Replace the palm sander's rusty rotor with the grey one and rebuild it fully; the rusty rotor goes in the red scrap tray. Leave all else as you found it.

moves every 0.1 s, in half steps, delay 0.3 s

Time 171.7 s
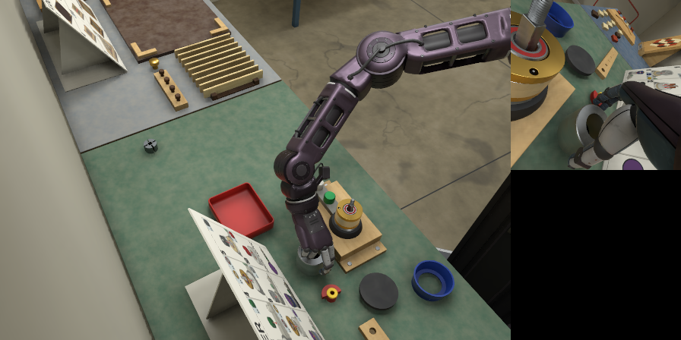C551 R531703359494600495549498413079t514493604i521585605m505585606r492535550l482534545e561628420

R504390501501508497500r500500503l500500501
R511376507503510497500l500500501e494414546
R526388523503512497500t500505500i500495500m500496500l501499502e500418559
R552414544504514494500e512428582
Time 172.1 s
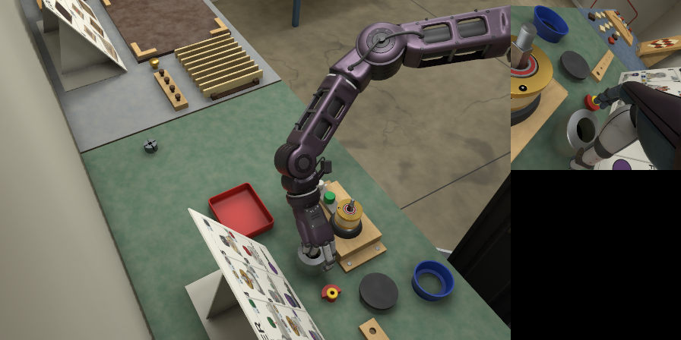C551 R531696359494600495547499412078t513494604i520585605m506585606r492533554l482534548e560624422

R573450565504516492500t500503500m500496500
R588476579504518492500t500505501i500498501
R579514569504514494500t499500500i501500500e533486584
R557552547503510497500t500499500i500500499e518508544
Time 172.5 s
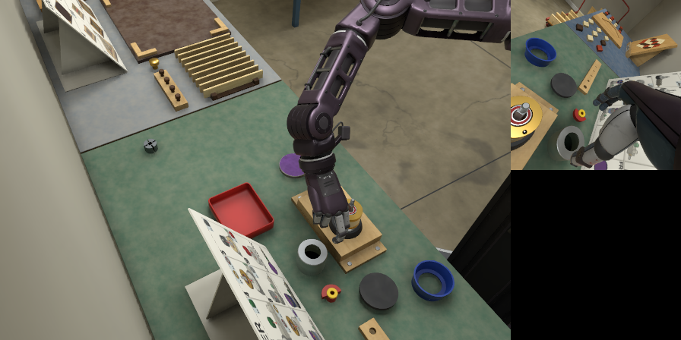C551 R539676366497600498538499408069t513499605i520580605m506581606r492534555l482533550e562607439

R529562520i500501499
R513540506
hold
R502502499
